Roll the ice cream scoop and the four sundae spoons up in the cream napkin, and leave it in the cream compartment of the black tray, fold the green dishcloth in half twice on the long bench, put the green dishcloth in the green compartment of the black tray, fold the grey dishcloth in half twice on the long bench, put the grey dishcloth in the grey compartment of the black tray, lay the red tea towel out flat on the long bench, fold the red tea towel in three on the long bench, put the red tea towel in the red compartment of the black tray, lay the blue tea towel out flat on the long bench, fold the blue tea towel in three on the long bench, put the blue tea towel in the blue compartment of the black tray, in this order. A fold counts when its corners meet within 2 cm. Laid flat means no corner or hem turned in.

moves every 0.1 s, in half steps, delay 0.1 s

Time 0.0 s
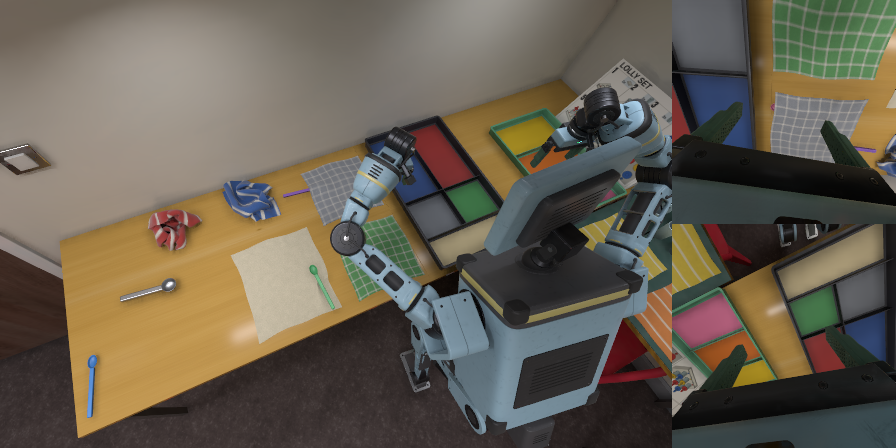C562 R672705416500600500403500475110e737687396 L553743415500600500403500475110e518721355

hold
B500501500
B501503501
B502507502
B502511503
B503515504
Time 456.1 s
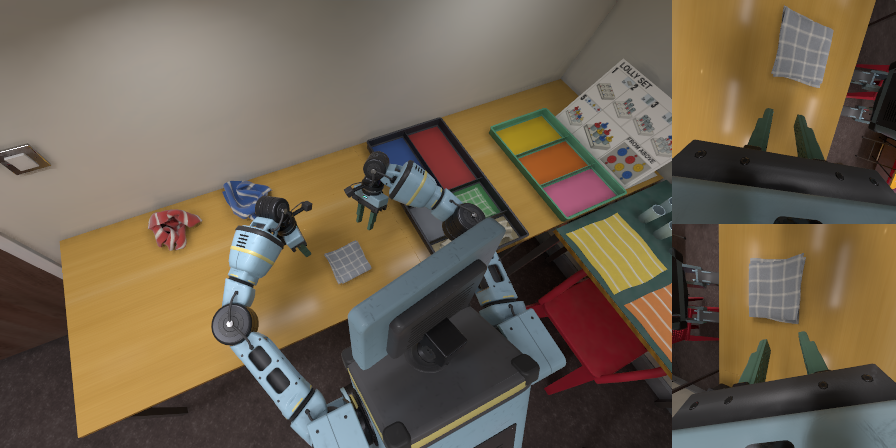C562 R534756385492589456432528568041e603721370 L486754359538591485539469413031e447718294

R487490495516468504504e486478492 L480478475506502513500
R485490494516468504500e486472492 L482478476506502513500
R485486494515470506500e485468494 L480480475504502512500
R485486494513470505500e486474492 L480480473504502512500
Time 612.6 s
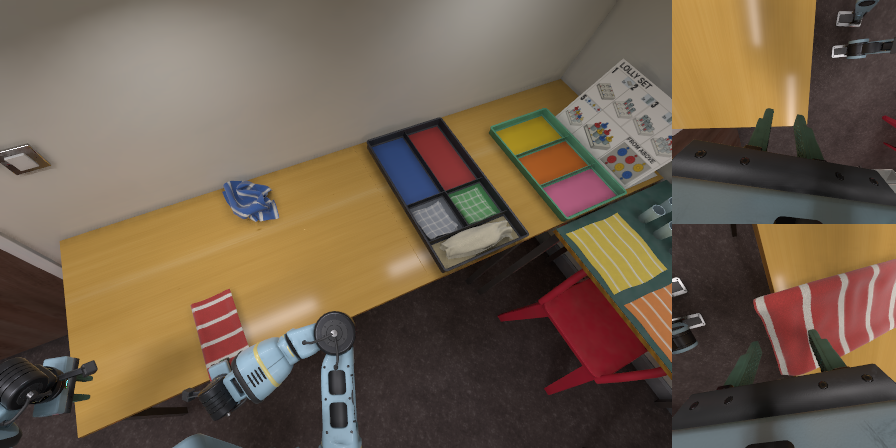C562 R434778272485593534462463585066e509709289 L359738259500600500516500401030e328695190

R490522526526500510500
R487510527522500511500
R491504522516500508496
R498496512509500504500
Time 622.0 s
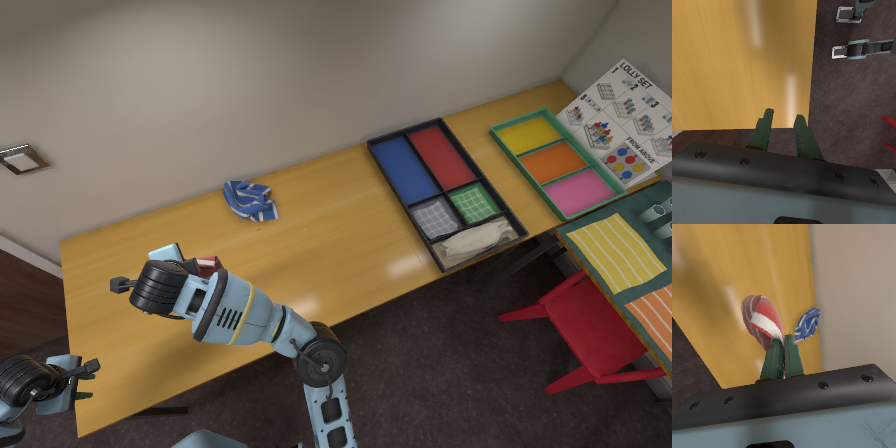C562 R423685320479585549465447577005e498677274 L361738261500600500516500401030e329695191

B503489500
B504487500
B504486500
B504485500
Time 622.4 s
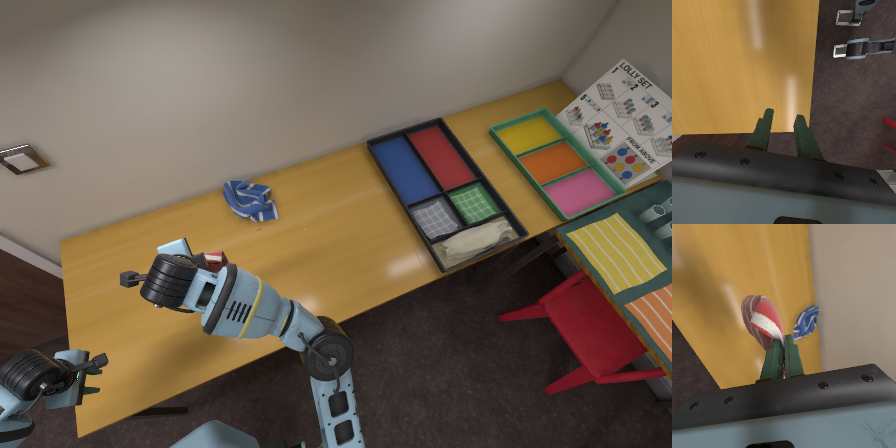C562 R426685323479585549465447577005e502677277 L364738264500600500516500401030e333695195

B504483500
B505482500
B505480500
B506479500
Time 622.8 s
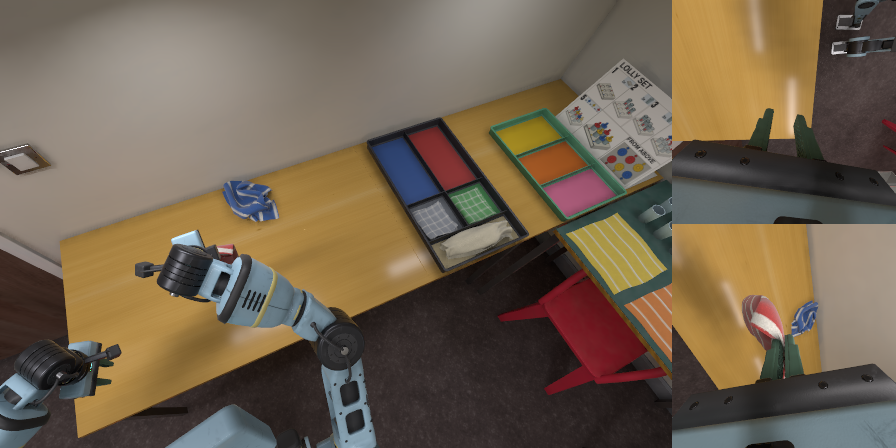C562 R432685328479585549465447577005e508677281 L370738268500600500516500401030e338695199

B506478501
B506476501
B506475500
B507474500
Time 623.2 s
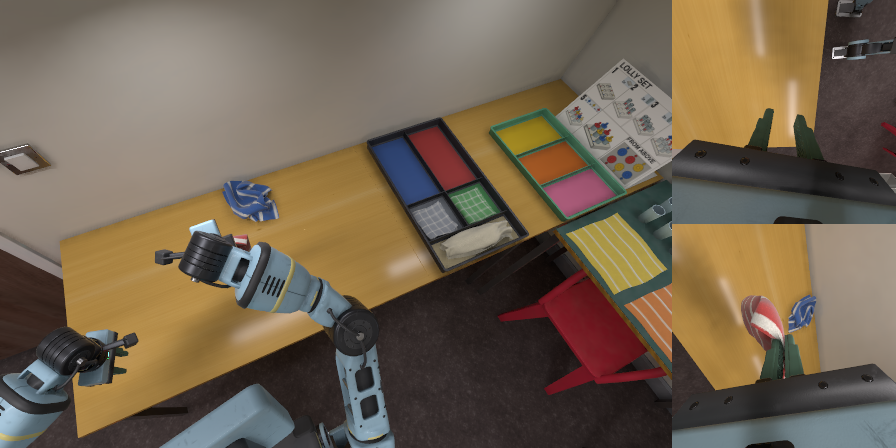C562 R440685335479585549465447577005e516677288 L377738275500600500516500401030e346695205

B508472500
B508471500
B508470500
B508469500
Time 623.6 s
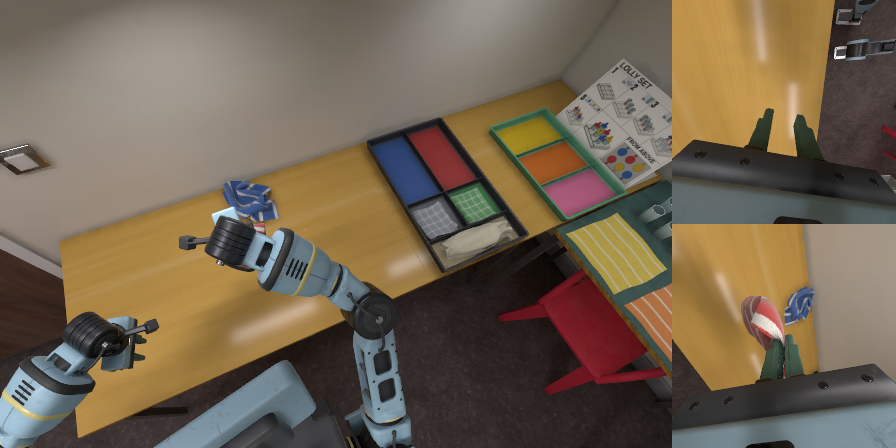C562 R449686343479585549465447577005e525677296 L387738283500600500516500401030e356695213

B508468500
B508467500
B509466500
B510465501
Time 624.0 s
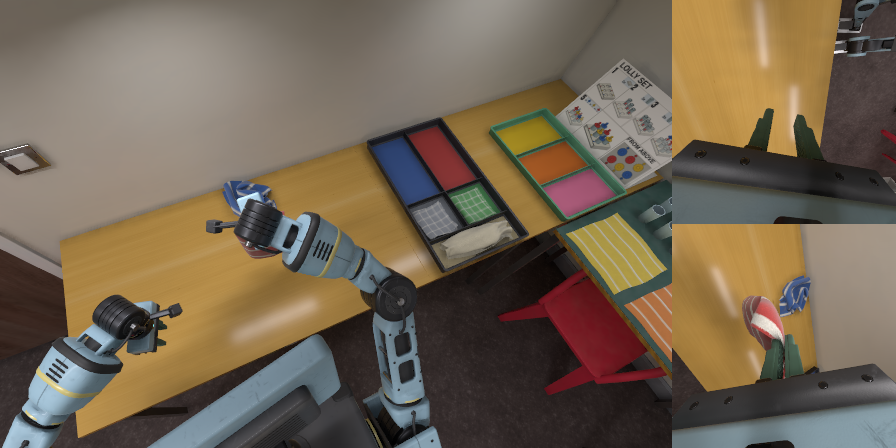C562 R461685352479585549465447577005e536677305 L398738292500600500516500401030e367695222

B510465501
B509464500
B509463500
B510462500
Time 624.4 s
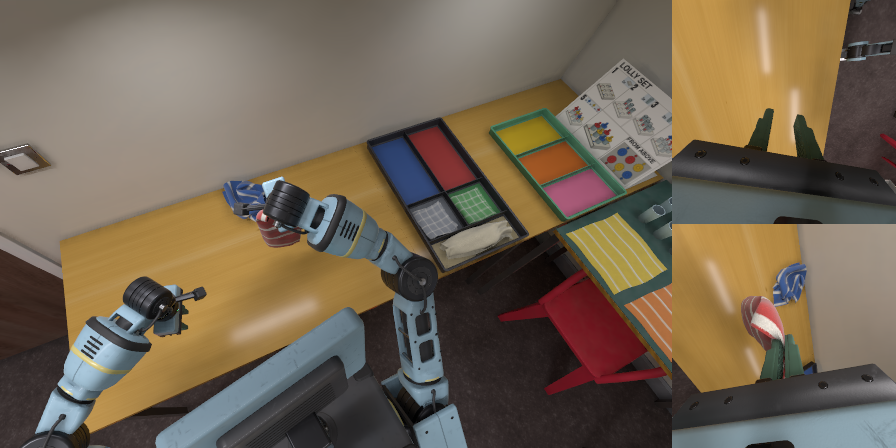C562 R473686362479585549465447577005e548677315 L410738302500600500516500401030e379695232

B511461500
B511461500
B510461500
B510460500
